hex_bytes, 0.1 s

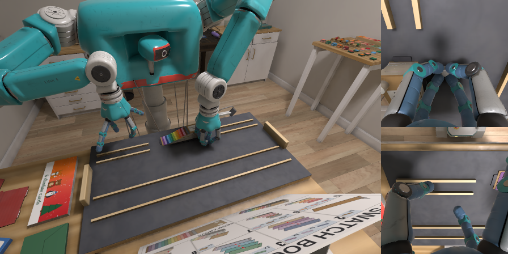R -220 393 433, 0 100 0, 89 0 -45, 45, tips 0 -29 123, 96 0 108, 0 29 123, -96 0 108. L 55 457 457, 0 100 0, 89 0 -45, 8, tips 0 11 122, 11 0 122, 0 -10 122, -11 0 122. Base. Camera 495, 0 65 76, 100 1 0

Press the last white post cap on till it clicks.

800800800800800800A328008008008008008008008008008008008008267C976F800800800FFF800800800800800800800800800800800800800800800
